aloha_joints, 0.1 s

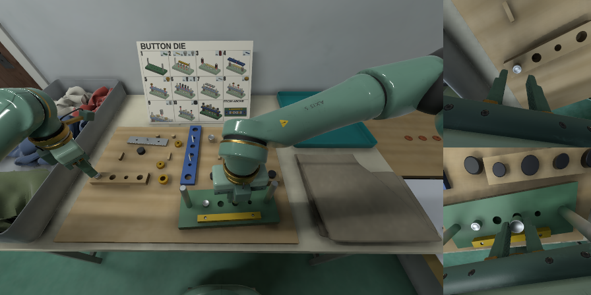R joints 108 18 -109 121 -117 86 -108, 359 -38 78, 0 0 -100, 10 -99 0, 23. L joints 40 58 -23 112 121 -140 -135, 443 378 81, 0 0 -100, -65 -76 0, 32. Torso joints 267. Base. Head 0 50. Camera 173 0 497, 64 0 -77, 0 -100 0
[0.695, 1.018, -0.395, 1.946, 2.115, -2.436, -2.354, 0.29, 1.889, 0.311, -1.903, 2.118, -2.050, 1.496, -1.887, 0.21, 0.267, 0.000, 0.000, 0.000, -0.002, 0.874]

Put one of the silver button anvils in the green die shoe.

[0.696, 1.018, -0.398, 1.946, 2.113, -2.440, -2.357, 0.29, 1.889, 0.310, -1.903, 2.117, -2.050, 1.496, -1.888, 0.00, 0.267, 0.000, 0.000, 0.000, -0.003, 0.874]
